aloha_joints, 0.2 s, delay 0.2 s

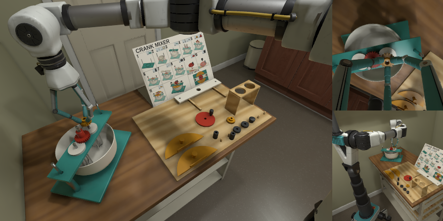R joints 85 23 -85 58 -96 90 -28, 665 -95 198, 0 0 -100, -46 -89 0, 14, tips 0 -15 199, 12 6 198, -10 6 198. Torso joints 492. Base. Camera 216 132 616, 35 -62 -70, -89 -45 -5
[1.485, 0.400, -1.476, 1.009, -1.676, 1.575, -0.491, 0.08, 0.000, -0.015, 0.199, 0.012, 0.006, 0.198, -0.010, 0.006, 0.198, 0.492, 0.000, 0.000, 0.000]

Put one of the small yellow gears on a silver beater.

[1.470, 0.398, -1.480, 1.004, -1.683, 1.558, -0.494, 0.00, 0.000, -0.008, 0.197, 0.005, 0.001, 0.195, -0.003, 0.001, 0.195, 0.492, 0.000, 0.000, 0.000]
